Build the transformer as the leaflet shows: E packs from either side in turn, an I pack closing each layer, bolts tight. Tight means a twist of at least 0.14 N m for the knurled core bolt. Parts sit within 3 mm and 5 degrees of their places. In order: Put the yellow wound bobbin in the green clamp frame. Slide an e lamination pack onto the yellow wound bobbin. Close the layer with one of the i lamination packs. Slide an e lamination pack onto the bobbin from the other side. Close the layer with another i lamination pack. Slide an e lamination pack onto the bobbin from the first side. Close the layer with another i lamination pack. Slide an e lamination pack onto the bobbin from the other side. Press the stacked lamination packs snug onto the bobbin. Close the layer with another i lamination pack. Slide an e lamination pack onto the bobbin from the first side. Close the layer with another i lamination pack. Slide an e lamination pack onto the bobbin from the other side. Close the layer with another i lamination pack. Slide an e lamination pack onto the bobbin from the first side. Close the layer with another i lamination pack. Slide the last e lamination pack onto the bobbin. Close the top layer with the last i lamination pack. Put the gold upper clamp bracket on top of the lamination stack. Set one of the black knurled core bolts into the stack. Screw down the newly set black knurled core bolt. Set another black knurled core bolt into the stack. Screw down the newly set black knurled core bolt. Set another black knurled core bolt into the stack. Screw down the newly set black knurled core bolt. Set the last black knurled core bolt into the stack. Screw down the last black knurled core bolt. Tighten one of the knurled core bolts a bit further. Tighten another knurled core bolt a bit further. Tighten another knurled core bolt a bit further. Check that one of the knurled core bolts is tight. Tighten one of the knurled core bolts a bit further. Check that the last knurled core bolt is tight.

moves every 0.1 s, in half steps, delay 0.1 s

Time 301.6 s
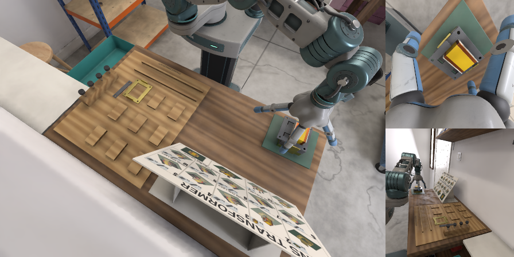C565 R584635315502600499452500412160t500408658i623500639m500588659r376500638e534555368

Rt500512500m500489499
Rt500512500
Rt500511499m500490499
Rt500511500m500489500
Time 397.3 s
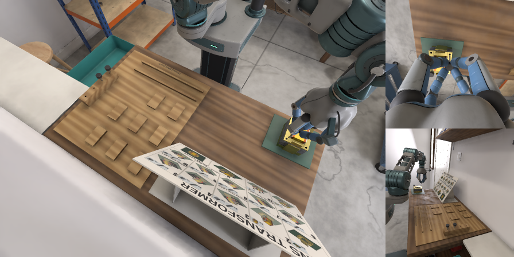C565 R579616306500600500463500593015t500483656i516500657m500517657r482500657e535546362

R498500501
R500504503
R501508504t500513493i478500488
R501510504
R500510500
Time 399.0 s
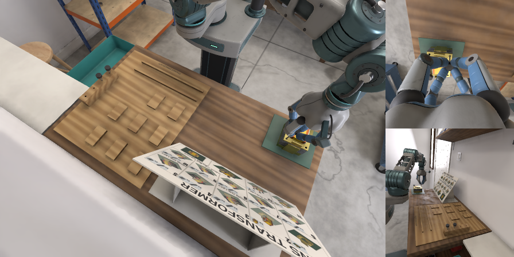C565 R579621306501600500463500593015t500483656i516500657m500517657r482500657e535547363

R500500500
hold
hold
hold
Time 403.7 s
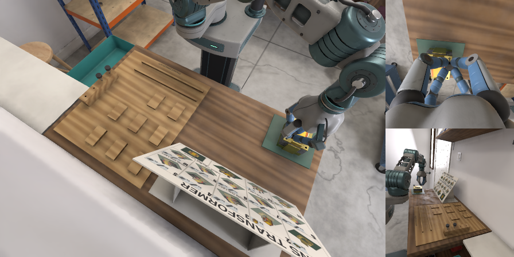C565 R579625306501600500463500593015t500483656i516500657m500517656r482500656e535548362

R500510500i478498487m499479488r522498487
R498508501i478498487m499479488r522498487
R498508501i478498487m499479488r522498487
R500508500i478498487m499479488r522498487
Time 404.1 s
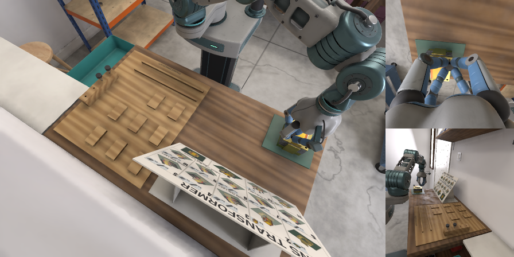C565 R579627306501600500463500593012t500484655i515500656m500516656r484500656e535549362

R500510500t500511494i480498488m499481489r520498488
R500510500i479498488m499481489r521498488
R500508500i479498488m499480489r521498488
R500508500501500502500i479498488m499480489r521498488
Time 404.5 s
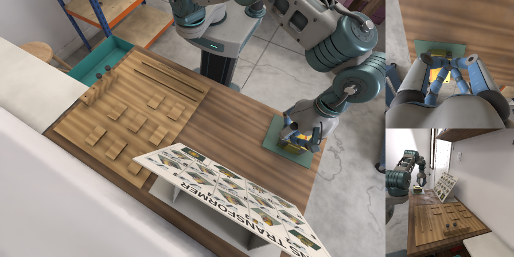C565 R579629306500600500463500593014t500483656i516500657m500517656r483500656e535549362

R500508500i478498487m499480488r522498488
R500510500i478498487m499479488r522498488
R498510501i478498486m499479487r522498487
R498512501i478498487m499479488r522498487
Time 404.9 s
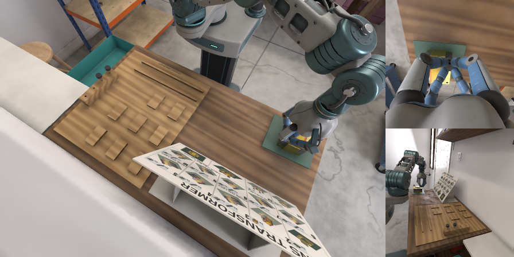C565 R579630306500600501463500593015t500483656i516500657m500517656r482500656e535550361

Ri478498487m499479488r522498487
R498512501i478498487m499479488r522498487
Ri478498487m499479488r522498487
R498510501i478498487m499479488r522498487
Ri478498487m499479488r522498487
R500500500500500500500i478498487m499479488r522498487
Ri478498487m499479488r522498487
Ri478498487m499479488r522498487
Ri478497487m499479488r522497487
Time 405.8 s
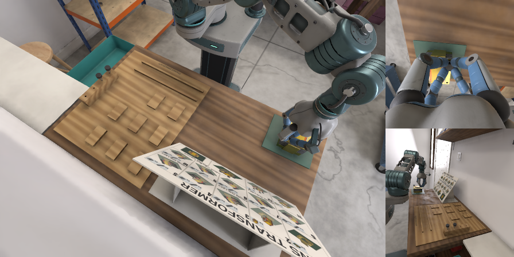C565 R579630306500600500463500593015t500483656i516500657m500517656r482500656e535550361

Ri478497487m499479488r522497487
Rt500511494i480498488m499481489r520498488
Rt500505498i490499496m499491496r509499496
Rt500499500i501500500m500501500r499500500
Rt500498500i503500500m500502500r498500500
Rm500502500
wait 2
R500496500
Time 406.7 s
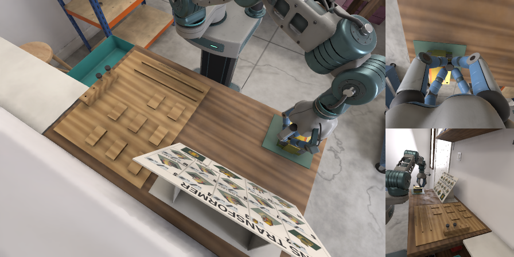C565 R579630306500600500463500593020t500480656i519500657m500520657r480500657e535550361

R500488500
R501482502
R500480503
R500486503t500499500i502500500m500501500r499500500
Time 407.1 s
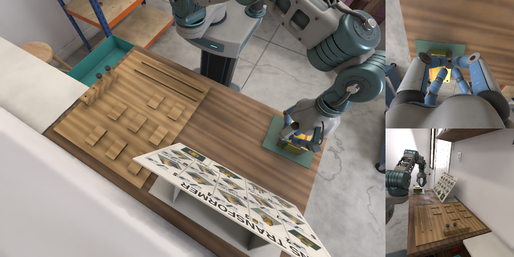C565 R579627306500600500463500593020t500480656i519500657m500520657r480500656e535549362

Rt500498501m500502501r499500501
Ri503500501r498500501
Rt500498501
Rt500501500i499500500m500498500r502500500
Rt500504500i495500500m500495500r505500500
hold
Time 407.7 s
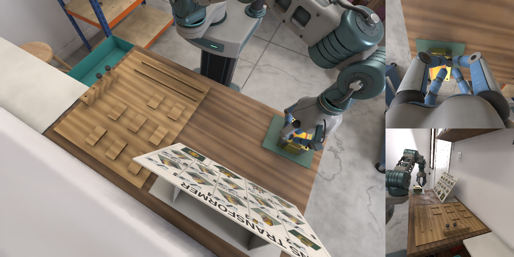C565 R579626307500600500463500593023t500479657i521500657m500521658r479500657e535548362

Rt500504500i495500500m500495500r505500500
Rt500501500i498500499m500497499r502500499
Rt500507497i488500494m500487494r512500494
Rt500501500i498500499m500498499r502500499
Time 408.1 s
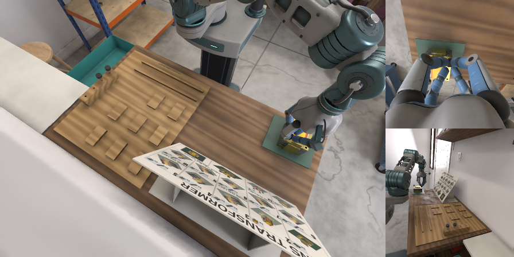C565 R579626307500600500463500593013t500483657i516500657m500515657r484500657e535548362

Rt500506497i489500495m500490495r510500495
Rt500511494i483500490m500482489r517500490
Rt500513493i479500488m500479487r520500488
Rt500510495i483500490m500482489r517500490
Rt500495502i504500502m500503501r496500502
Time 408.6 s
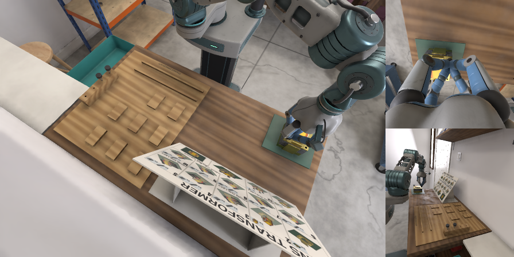C565 R579626307500600500463500593002t500489654i510500654m500510655r490500654e535548362

R500500500500502500500t500501500i496500498m500495498r504500499
R500506500500534500500t500506497i488500493m500487493r512500494
R500516500500582500500t500509495i485500491m500484491r514500491
R500516500500610500500t500496502i505500502m500504502r495500502
R500514500500616500500t500497501i502500501m500501500r498500501
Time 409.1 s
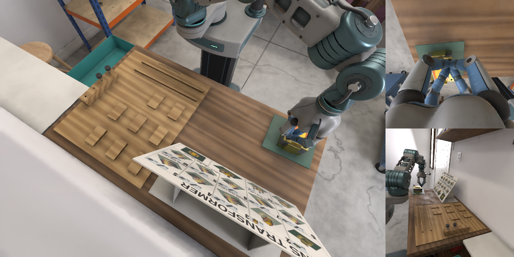C565 R579627306500600500491500600003t500488655i510500654m500510655r491500654e535548362

R500514500501616502500t500501500i498500499m500496498r502500499e501502502
R500512500501618502500i497500499m500492496r504500499e503504500
R500512500501618502500t500504499i496500499m500491496r505500499e503504500
R498512501503618500500t500504498i495500498m500491495r506500498
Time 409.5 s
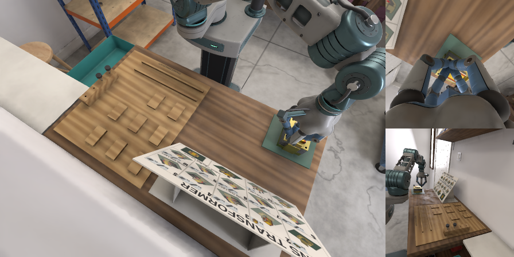C565 R579627306500600499570500571007t500487656i510500654m500513656r490500654e536547362

R498512501503616500500t500505498i493500497m500490495r507500497
R498514501503616500500t500498501i506500503m500503501r494500503
R498514501501618502500t500498502r493500504
R498514501501618502500i506500504r492500505
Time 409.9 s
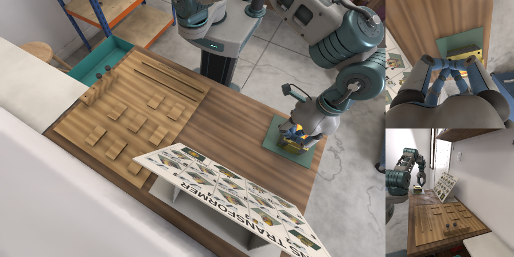C565 R579627306500600499598499481008t500486656i509500654m500514657r491500654e536546362

R498514501503618500500t500499501i508500504r491500505e500504497
R498514501502618499500i509500505r489500505e499502498
R500514503502616499500i510500505r488500505e500502497
R500514503503616500500i511500505r487500506
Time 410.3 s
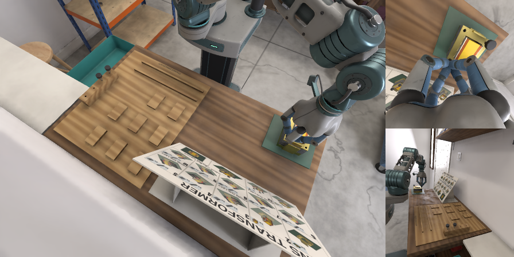C565 R579627306500600499557499418011t500486657i510500654m500516657r491500655e537545362

R498514504503616500500i512500505r487500506
R497514503503618500500i501500500r486500507
R498514504502618499500t500499500i496500499r485500507
R498514504500618500500
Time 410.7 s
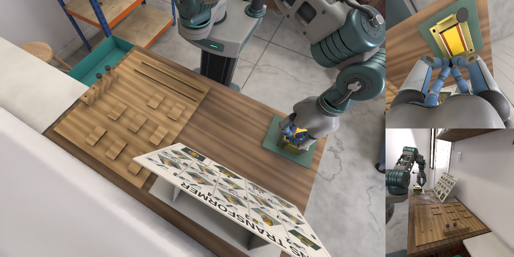C565 R579627306500600500474500403011t500485657i520500659m500516657r489500655e537544362

R500516503501616502500i497500499r483500508e503504500
R501514504503616500500r482500508
R501516504502616499500t500501500r481500508
R501516504500616500500r480500509
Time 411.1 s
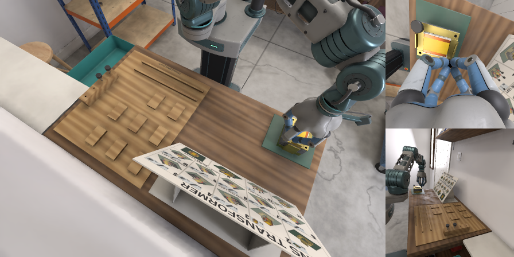C565 R579627306500600500409500458012t500484657i515500658m500516657r489500655e538543362

R501508504500618500500r479500509
R503500503500616500500r478500509
R503498503501582502500r478500509
R501496502500536500500r498500501
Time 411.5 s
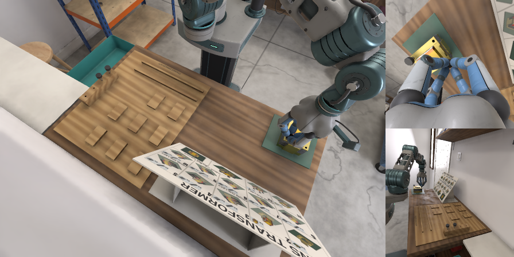C565 R579627306500600500409500542011t500485657i515500658m500516657r478500661e538541362

Rr512500495
R497500500r515500494
hold
hold
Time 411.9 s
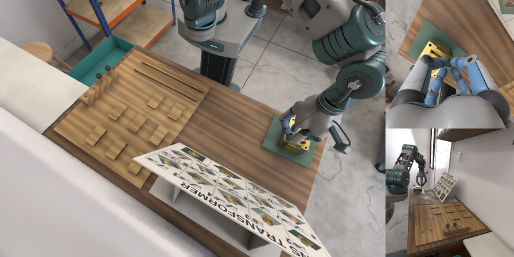C565 R579627306500600500417500556011t500485657i515500658m500516657r480500660e538540362

R500500500500450500500r502500499
R502500499500402500500e496512498
R502500499500384500500
R499500498500384500500
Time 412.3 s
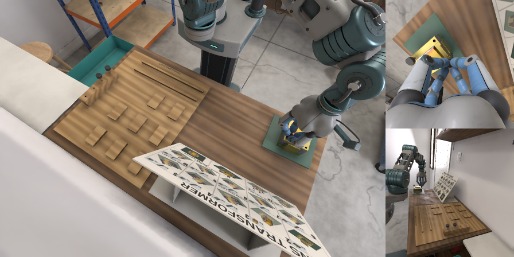C565 R579627306500600500403500524011t500485657i515500658m500515657r485500658e538542362

R500500500500382500500
R500502500500382500500
R500500500500382500500
R500498500500382500500e494512499
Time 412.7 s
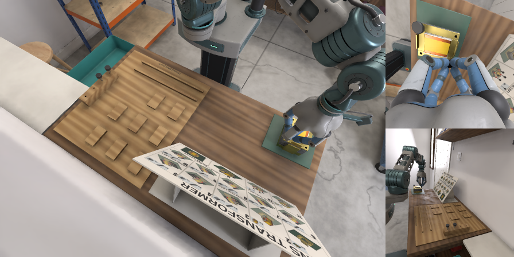C565 R579627306500600500420500440011t500485657i515500658m500515657r485500658e538543362

R500500500500384500500
R498502501500384500500
R500500500500382500500
R500500500500382500500
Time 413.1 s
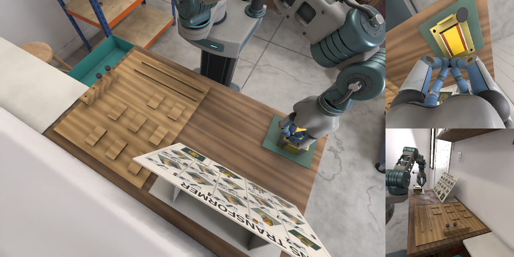C565 R579627306500600500495500400011t500485657i515500658m500516657r485500658e537544362

R499500498500384500500
R500500500500384500500
R501500502500382500500e497510500
R500500500500382500500
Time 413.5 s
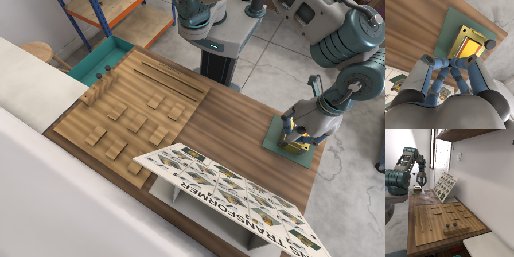C565 R579627306500600500574500432011t500485657i515500658m500515657r485500658e536545362

R500500500500382500500
R500500500500382500500
R501500502498382501500
R500498500498384501500
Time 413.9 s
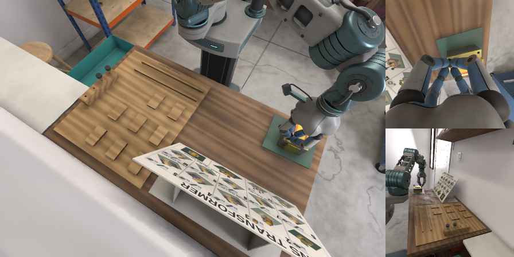C565 R579627306500600500599500514011t500485657i515500658m500516657r485500658e536547362

R500500500500384500500e497510500
R498500501500382500500
R498500501500382500500
R501500502500382500500
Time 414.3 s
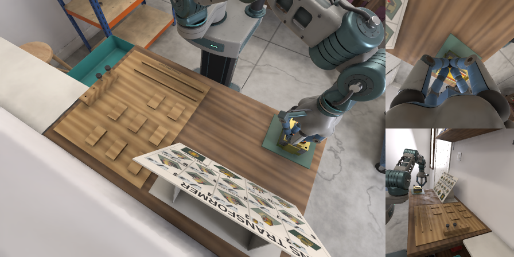C565 R579627306500600500552500585011t500485657i515500658m500515657r485500658e535548362

R502500499500384500500
R499502498500400500500
R499508498499480498500
R500516500499568498500e497506500
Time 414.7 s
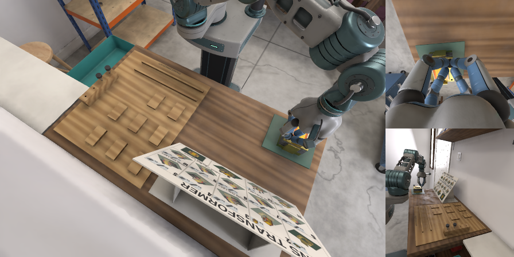C565 R579627306500600501472499596011t500485657i515500658m500515657r485500658e536548362

R500512500500610500500e500504500
R501510502501618502500e503504500
R501512502501620502500m500499501
R501510502500620500500
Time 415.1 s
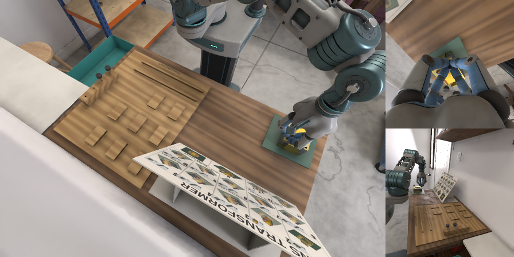C565 R579628306500600500536500593011t500485657i515500657m500515657r485500658e536549362

R501510502500618500500
R501512502500618500500
R500512500502620499500
R500512500502620499500
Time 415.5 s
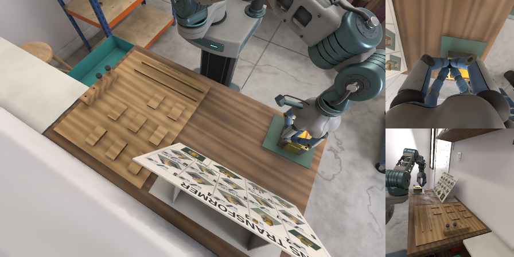C565 R579628306500600499595500532010t500485658i515500657m500514657r485500658e536547362

R500512500503618500500i499500500r501500499e502504496
R500512500501618502500m500501500e505508496
R500512500501620502500
R500512500500620500500
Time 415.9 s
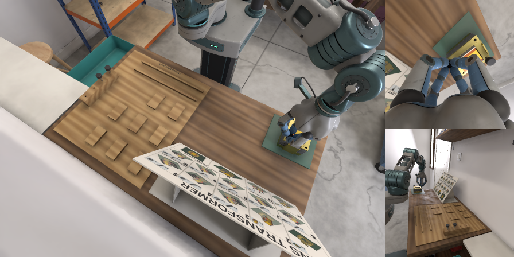C565 R579628306500600500585500447010t500484658i516500658m500514657r485500657e536547362

R500510500500618500500m500502501
R502510499502618499500r502500500
R502512499502620499500
R500510500500620500500t500502499
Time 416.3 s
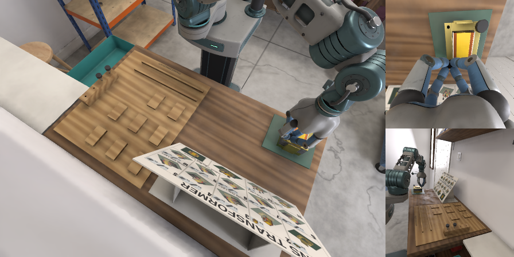C565 R579628306500600500514500401011t500484658i515500657m500514657r484500657e537545362

R500510500500620500500e502504499
R502512499500620500500
R500510500502618499500i499500500
R502512499502618499500m500501501r503500499
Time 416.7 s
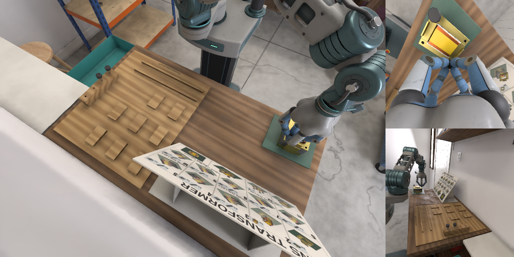C565 R579628306500600499432500427011t500484658i515500658m500515657r484500658e537544362

R502512499500620500500
R500510500500620500500
R500502500500618500500
R500494500501610502500
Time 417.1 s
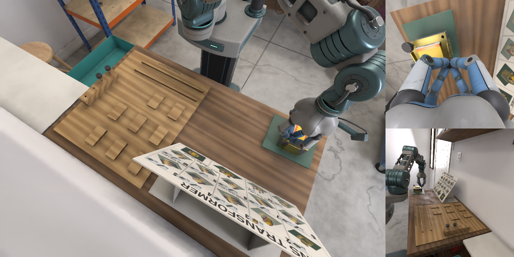C565 R579628306500600500400500506012t500485657i515500658m500516658r484500658e538542362

R500494500500572500500
Rm500499500
R500498500500504500500t500499500m500499499r499500500
Rm500499499
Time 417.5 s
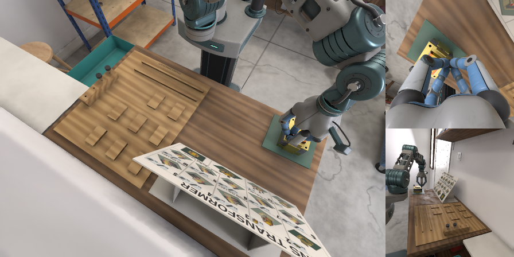C565 R579627306500600500417500556011t500486657i514500658m500516658r487500657e539541362

Ri501500500
R498500501500492500500
R498498501500450500500e494508499
R500496500500406500500
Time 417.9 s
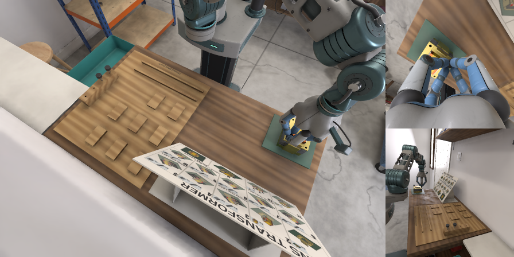C565 R579627306500600500416500554011t500485657i515500658m500515657r486500657e539541362

R500498500500388500500
R500500500500384500500
R500500500500382500500
R500500500500382500500
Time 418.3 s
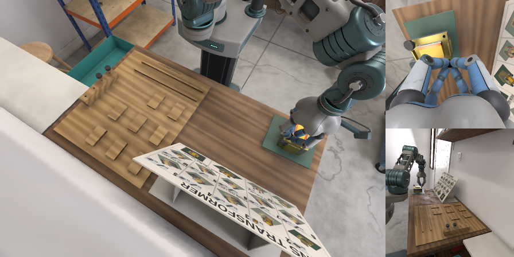C565 R579627306500600500402500480011t500485657i515500658m500515657r485500657e538542362

R500500500500382500500e496512498
R500500500500382500500
R498500501500384500500
R498500501500384500500
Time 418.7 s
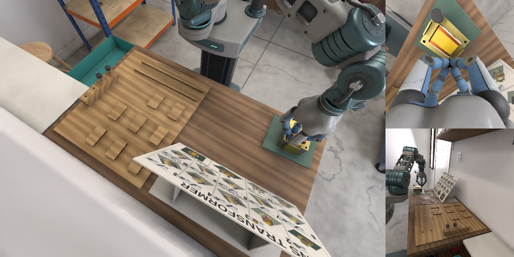C565 R579627306500600500453500412011t500485657i515500658m500515657r485500657e537544362

R500500500501382502500
R500500500501382502500
R500500500500382500500e497512497
R500500500500384500500
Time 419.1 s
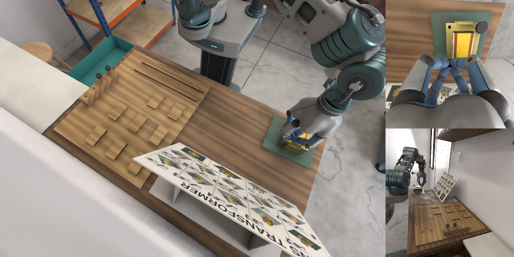C565 R579627306500600500538500408011t500485657i515500658m500515657r485500657e537545362

R497500500500384500500
R500500500500382500500
R501500502500382500500
R500500500500382500500
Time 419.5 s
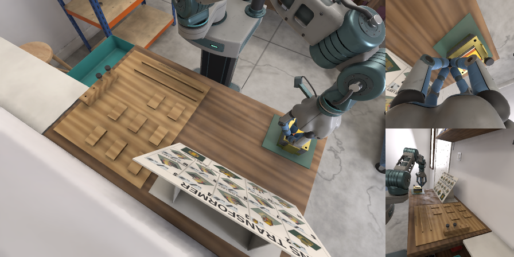C565 R579627306500600500596500471011t500485657i515500658m500515657r485500657e536546362

R500500500500382500500
R500500500500384500500e495508504
R501500502500384500500
R498500501500382500500
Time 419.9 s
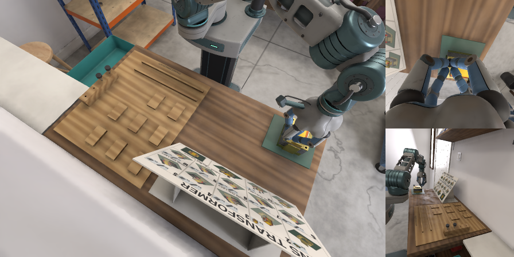C565 R579627306500600500584500555011t500485657i515500658m500515657r485500657e536547362

R500500500500382500500
R500500500499382498500
R501500502499382498500
R500500500498400501500e498512504
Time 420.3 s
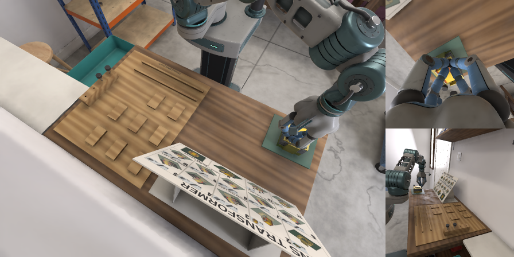C565 R579627306500600500510500599011t500485657i515500658m500515657r485500657e536548362

R500508500498482501500
R498516501500568500500
R500514500500608500500
R500508500500618500500
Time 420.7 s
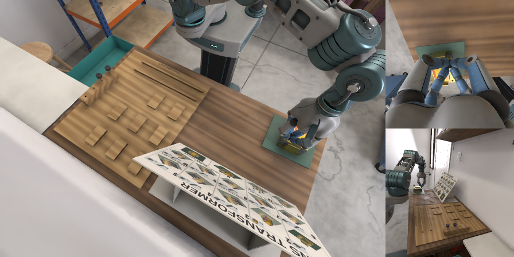C565 R579628306500600500493500600011t500485657i515500657m500515657r485500657e535549362

R500508500500620500500t500500501
R500508500500620500500i499500500r499500501
R500508500502618499500
R500510500502618499500
